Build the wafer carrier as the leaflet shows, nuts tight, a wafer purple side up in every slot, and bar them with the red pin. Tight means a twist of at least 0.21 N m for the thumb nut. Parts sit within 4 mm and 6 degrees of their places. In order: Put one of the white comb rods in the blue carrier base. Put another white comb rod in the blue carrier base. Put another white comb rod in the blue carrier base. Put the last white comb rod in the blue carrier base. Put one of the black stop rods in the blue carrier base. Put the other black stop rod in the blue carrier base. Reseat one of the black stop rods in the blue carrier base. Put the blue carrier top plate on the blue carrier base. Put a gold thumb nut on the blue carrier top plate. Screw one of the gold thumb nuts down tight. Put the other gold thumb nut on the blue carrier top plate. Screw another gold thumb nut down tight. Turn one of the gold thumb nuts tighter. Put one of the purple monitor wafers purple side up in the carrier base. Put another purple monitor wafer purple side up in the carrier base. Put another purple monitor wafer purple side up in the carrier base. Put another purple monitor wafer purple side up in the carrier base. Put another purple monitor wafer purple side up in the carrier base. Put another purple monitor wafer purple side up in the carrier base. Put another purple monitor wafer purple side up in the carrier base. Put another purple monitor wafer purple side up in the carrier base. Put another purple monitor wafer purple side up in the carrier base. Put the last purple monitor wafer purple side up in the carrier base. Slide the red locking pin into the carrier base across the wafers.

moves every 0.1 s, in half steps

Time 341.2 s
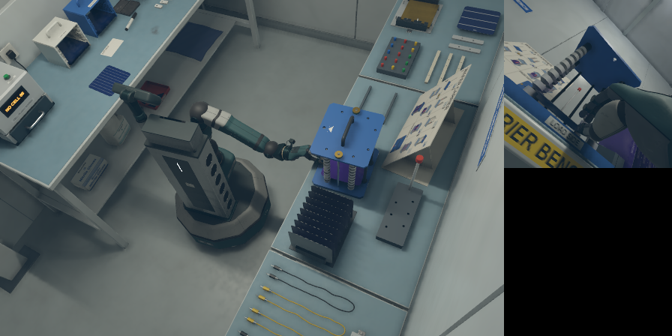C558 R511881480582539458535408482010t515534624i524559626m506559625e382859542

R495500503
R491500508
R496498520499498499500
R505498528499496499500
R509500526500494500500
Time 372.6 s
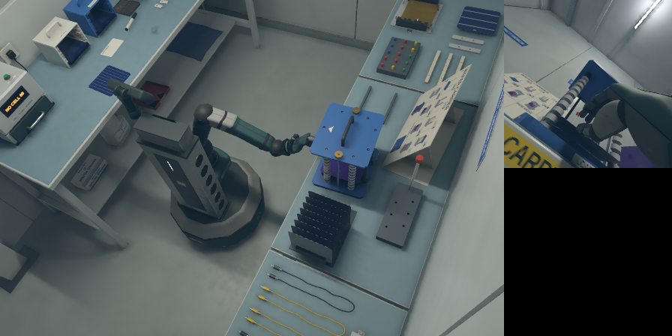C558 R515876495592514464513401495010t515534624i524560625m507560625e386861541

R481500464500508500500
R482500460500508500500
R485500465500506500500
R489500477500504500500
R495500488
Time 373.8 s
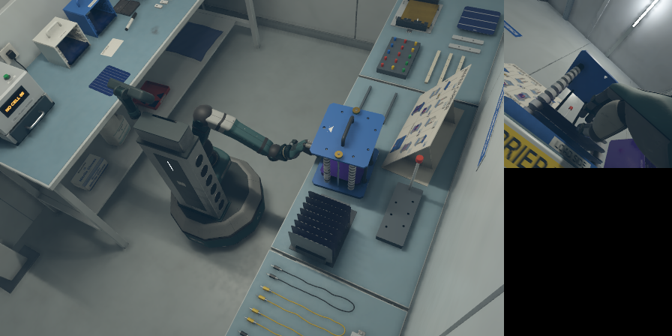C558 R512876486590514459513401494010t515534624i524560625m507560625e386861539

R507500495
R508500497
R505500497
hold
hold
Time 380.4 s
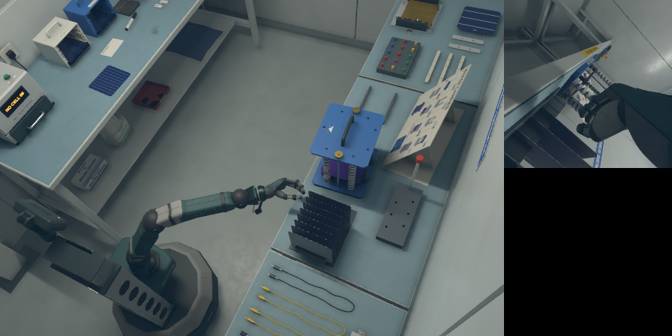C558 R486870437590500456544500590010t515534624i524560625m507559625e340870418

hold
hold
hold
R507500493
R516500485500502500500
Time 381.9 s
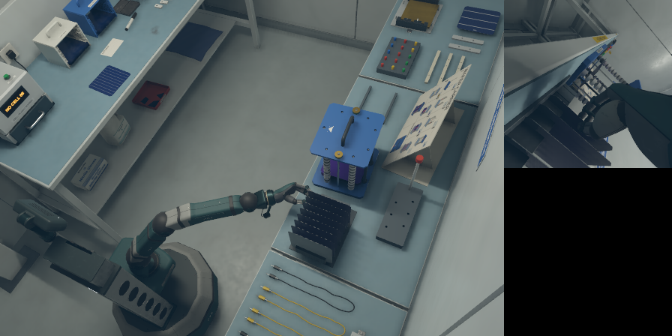C558 R495870431588500452548500588003t515537624i524555626m507555625e348876418

Rt500504501i500494500m500495500
hold
Rt500505500
Rt500506497i499496498m499497498
Rt501514494i498492497m499493496
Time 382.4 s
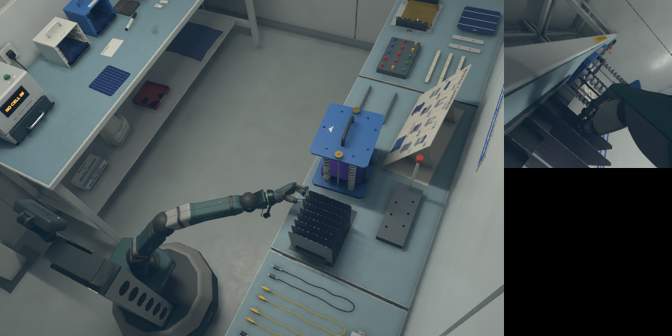C558 R495870431588500452548500588000t515539625i524551626m506551626e348876417

Rt502521490i497489495m499490494
R500496500t503522490i497489495m499490494
R500484500
R500470500
R500454500t502521491m498490495
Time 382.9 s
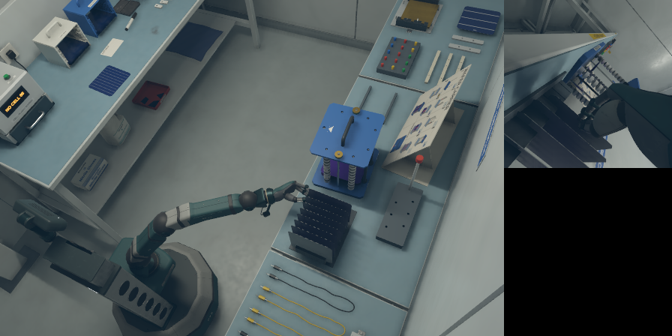C558 R495866431588500452548500588000t515540624i525550625m507551625e349876418

R495446503497500500500
R471454512497498500500
R443468522500496500500
R417482533500492500500
R402490541500492500500
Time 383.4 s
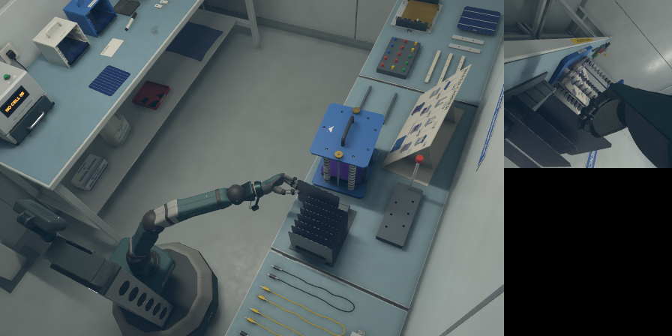C558 R482857437590499456544501590000t515540624i525550625m508551625e340870418

R395492543500490500500
R393494542501490501500
R399494542500490503500
R407494535501490501500
R426496520506494500500
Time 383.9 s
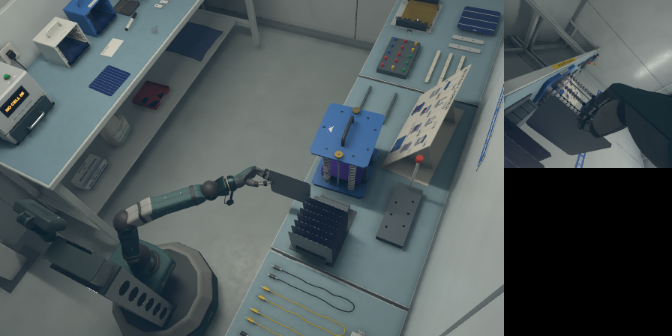C558 R457856447593499464536500593000t515540624i525550625m508551625e315860415

R442496499515498498500
R447496466535502491500
R444500434553506485500
R444506413561508482500t503522491i496490496m497489494
R446510401564506479500
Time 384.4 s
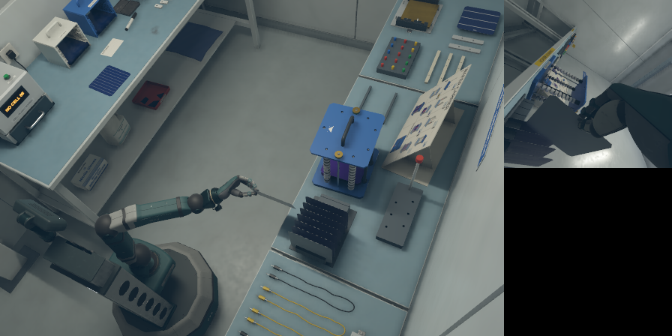C558 R442856434592503462536460584000t515541624i524550625m507551625e298857410

R448514395562506475500
R450518394558504474500
R454520392554504475500
R454520389551502476500
R455522388547502475500
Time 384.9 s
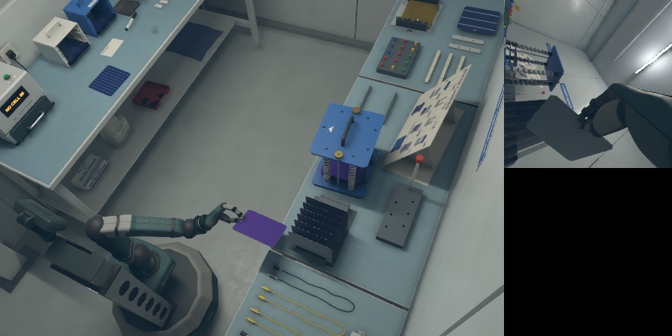C558 R430860411592502462525421556000t515541624i524551626m506551625e288857409

R453524387544502475500
R455524388541502475500
R453522387540502476500
R453522387536502478500
R453520387534502480500
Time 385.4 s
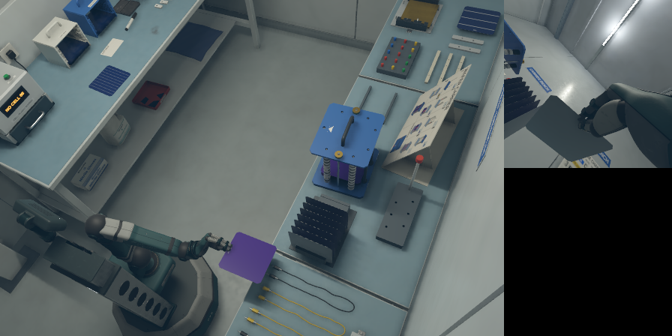C558 R416866382592495462504402521000t515541624i524551626m506551625e287857411

R455518391530502484500
R457516398528504487500
R468510418519504490500
R481508443512504495500
R489502467
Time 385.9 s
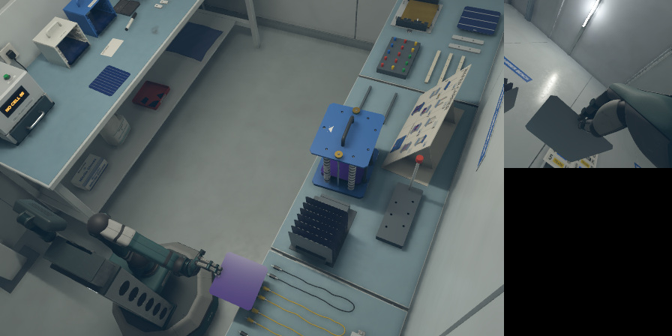C558 R408869364591494459495400503000t515541624i524551626m506551625e289857412

hold
hold
hold
hold
hold
R500500497500500500500
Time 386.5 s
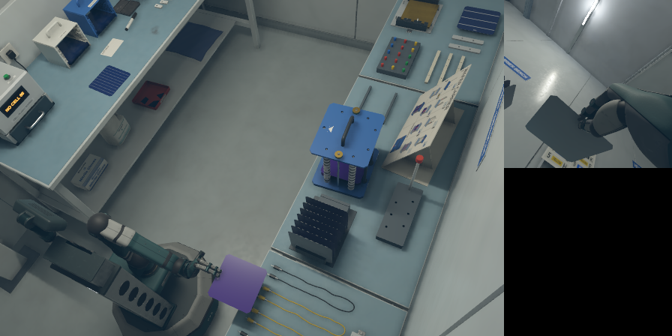C558 R407869363591494458495400503000t515541624i524551626m506551625e289857412

hold
hold
hold
B501500500
B506500500
B514500500
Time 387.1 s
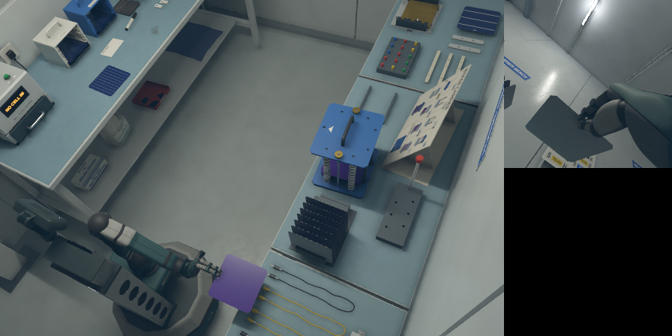C558 R408869364591494458495400503000t515541624i524551626m506551625e290857413

B522500500
B528500500
B535500500
B542500500
B548500500
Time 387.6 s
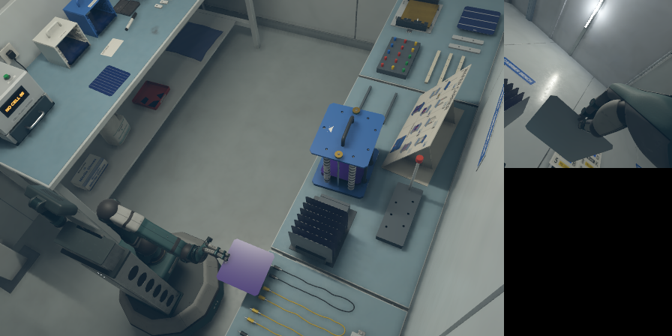C558 R415869379591494458495400503000t515541624i524551626m506551625e297857427

B554500500
B559500500
B563500499
B567500499
B571500500
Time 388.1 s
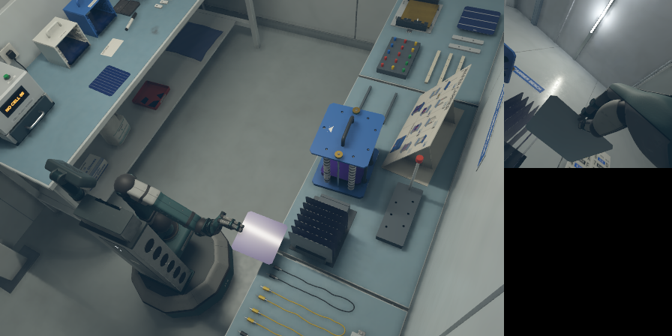C558 R429869408591494458495400503000t515541624i524551626m506551625e310857455

B573500500
B575500500
B576500500
B576500500
B575500500
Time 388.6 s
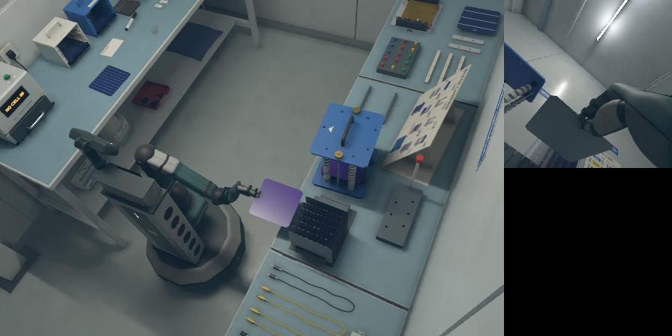C558 R446869443591494458495400503000t515541624i524551626m506551625e326857490

B574500500
B573500500
B570500499
B567500499
B562500500
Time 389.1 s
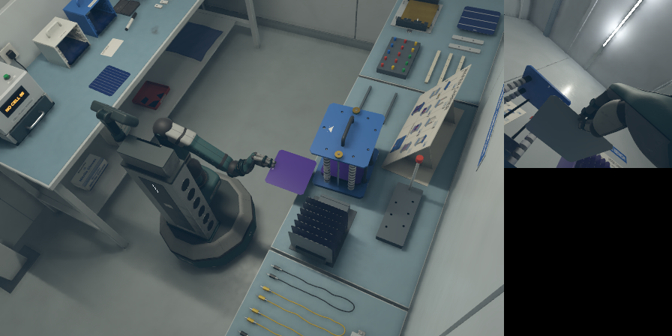C558 R461869476591494458495400503000t515541624i524551626m506551625e342857523

B557500500
B552500500
B547500500
B540500500
B533500500
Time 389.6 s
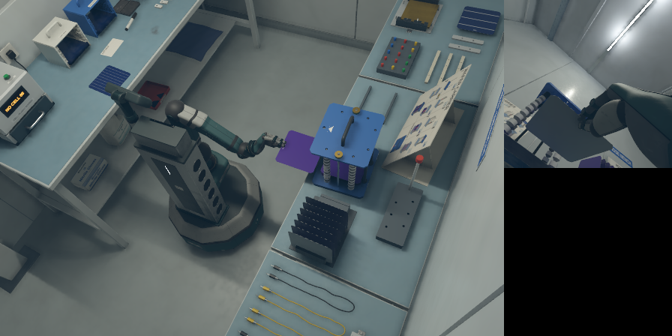C558 R472869498591494458495400503000t515541624i524551626m506551625e354857547

B526500500
B520500500
B512500500
hold
hold
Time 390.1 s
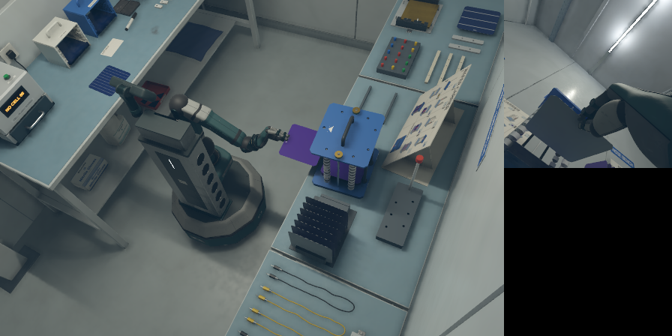C558 R475869505591494458495400503000t515541624i524551626m506551625e357857555

hold
hold
R505502497t502521491i497489495
R515504492499500499500
R526508486
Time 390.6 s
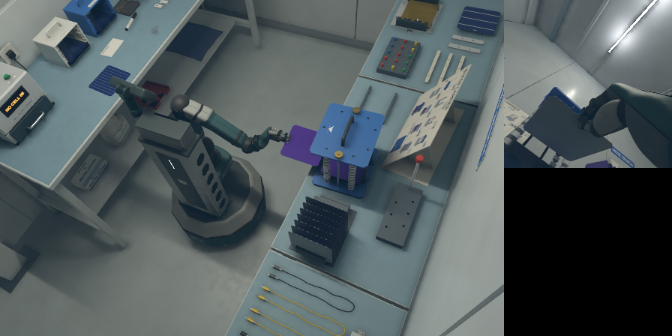C558 R477870504590494458494400503000t515541624i525550625m506551625e359857554

R534508482499502499500
R530504484
R521502489
R510500495
hold
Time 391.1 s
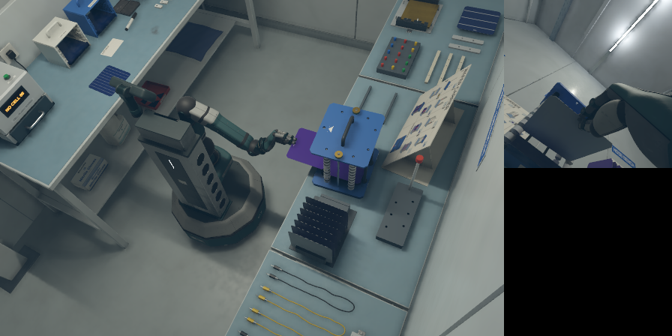C558 R483871501590493457494400504000t515541624i525550625m506551625e366857551

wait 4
R500500503
hold
R500500503500500500500
hold
hold
R500500497501500499500
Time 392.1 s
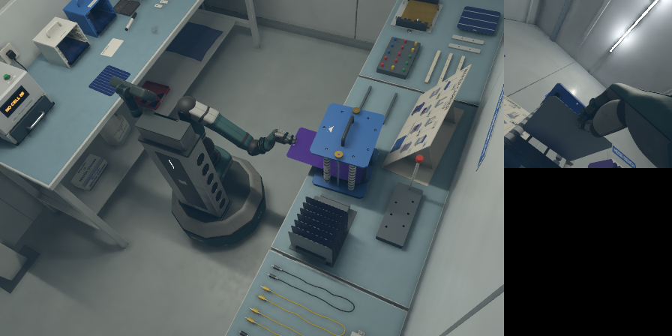C558 R483871501590493457494400504000t515541624i525550625m506551625e366857551

R498498496503498497500
R497498492504498496500
R496500489504498496500
R496500489505498497500
R497500495504498498500
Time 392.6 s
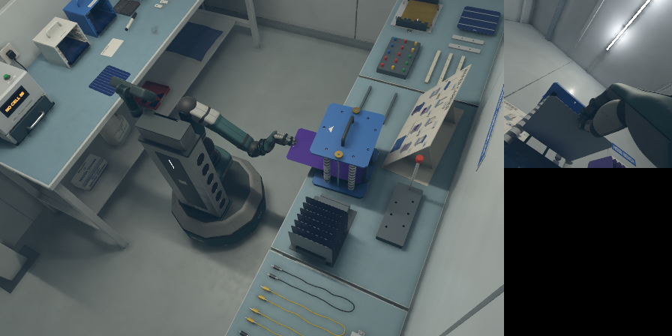C558 R482871499591492459491400500000t515541624i525550625m506551625e367857550

R497500497t503521491i495489495m499488493
R500500497501500499500
hold
R500500500
hold
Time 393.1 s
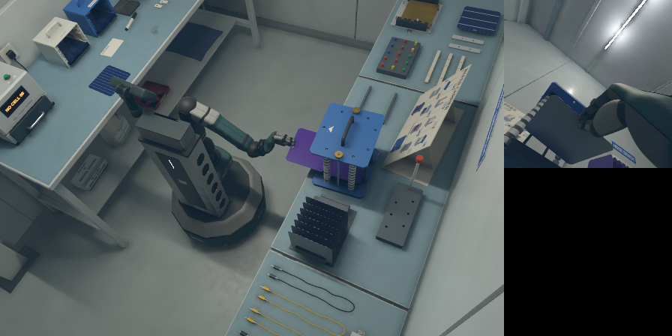C558 R482870499591491459490400499000t514541624i522551625m505551625e367857550

hold
R501500501497502500500
R503500505
R505502510494502500500
R505502512493504502500
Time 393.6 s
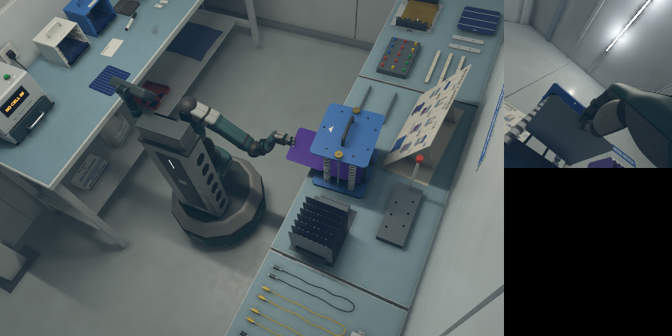C558 R482871500590490458491400503000t514541624i522551625m505550625e368857550

R506502511492504503500
R503500508
R502500504497502500500i499489496
hold
hold
